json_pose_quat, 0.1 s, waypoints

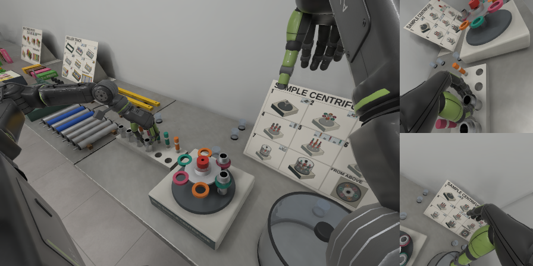R 520 -210 422, 0 0 -100, 100 0 0, 96, tips 15 -12 123, 21 106 124, 4 106 125, -13 107 122, -28 104 102. L 429 223 79, 0 0 -100, -60 80 0, 17, tips 15 -30 124, 23 -63 125, 6 -62 125, -10 -40 59, -21 -40 53. Base. Camera 164 -307 550, 57 54 -62, 67 -74 -3
{"right": {"position": [0.520, -0.210, 0.422], "rotation": [0.000, -0.707, -0.707, 0.001], "gripper": 0.096, "thumb": [0.015, -0.012, 0.123], "index": [0.021, 0.106, 0.124], "middle": [0.004, 0.106, 0.125], "ring": [-0.013, 0.107, 0.122], "little": [-0.028, 0.104, 0.102]}, "left": {"position": [0.429, 0.223, 0.079], "rotation": [0.000, 0.319, -0.948, 0.002], "gripper": 0.017, "thumb": [0.015, -0.030, 0.124], "index": [0.023, -0.063, 0.125], "middle": [0.006, -0.062, 0.125], "ring": [-0.010, -0.040, 0.059], "little": [-0.021, -0.040, 0.053]}, "base": [0.000, 0.000, 0.000]}

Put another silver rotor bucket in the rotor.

{"left": {"position": [0.428, 0.224, 0.100], "rotation": [-0.001, 0.318, -0.948, 0.003], "gripper": 0.002, "thumb": [0.017, -0.049, 0.118], "index": [0.022, -0.053, 0.122], "middle": [0.006, -0.054, 0.121], "ring": [-0.010, -0.042, 0.057], "little": [-0.021, -0.041, 0.052]}, "base": [0.000, 0.000, 0.001]}
